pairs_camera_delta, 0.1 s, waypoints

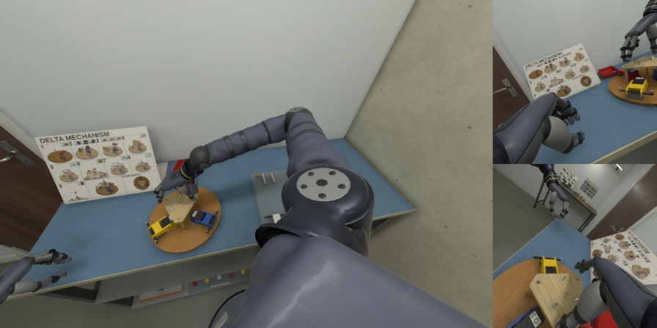R -259 129 613, -11 71 70, -99 0 -15, 96, tips 15 -12 123, 23 106 124, 6 105 125, -10 40 66, -22 39 60. L -545 306 486, 27 34 90, 19 90 -40, 20, tips 15 -30 124, 21 -64 126, 4 -64 125, -12 -65 122, -27 -67 110. Base. Head -55 46. Camera 662, 0 -70 -72

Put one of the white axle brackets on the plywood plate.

R: position x=+8 y=-5 z=-5 rotation rx=+0.3 ry=-0.5 rz=-0.6 grip=-12 thumb thumb_x=+0 thumb_y=+12 thumb_z=+1 index index_x=+0 index_y=-14 index_z=+1 middle middle_x=+0 middle_y=-11 middle_z=+0 ring ring_x=+0 ring_y=+0 ring_z=+0 little little_x=+0 little_y=+0 little_z=+0 | L: position x=+0 y=-1 z=-1 rotation rx=+0.1 ry=-0.1 rz=-0.1 grip=-1 thumb thumb_x=+0 thumb_y=+0 thumb_z=+0 index index_x=+0 index_y=+0 index_z=+0 middle middle_x=+0 middle_y=+1 middle_z=+0 ring ring_x=+0 ring_y=-2 ring_z=+0 little little_x=+0 little_y=-1 little_z=+0 | base forward=+0 left=+0 turn_left=+0.0 | head pan=+0.5 tilt=+0.1
